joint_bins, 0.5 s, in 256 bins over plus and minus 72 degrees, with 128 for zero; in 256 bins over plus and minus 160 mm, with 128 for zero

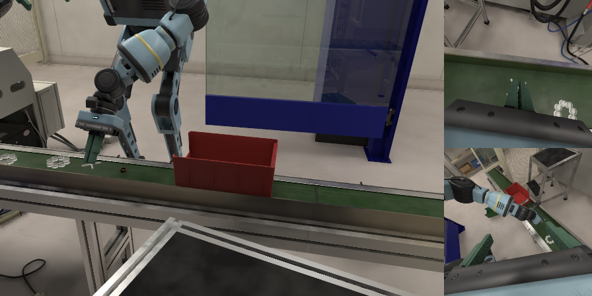R joints 63 40 -29 130 -106 72 -6, 450 -87 827, 23 77 -60, 92 -37 -12, 110. L joints 86 10 -98 51 -157 36 74, 643 89 459, 59 -9 -81, -13 -99 1, 4. Torso joints 283. Camera 1401 580 912, -88 -16 -44, -19 98 2

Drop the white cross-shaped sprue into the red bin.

128 128 128 128 128 128 128 255 140 160 130 165 143 144 127 0 127
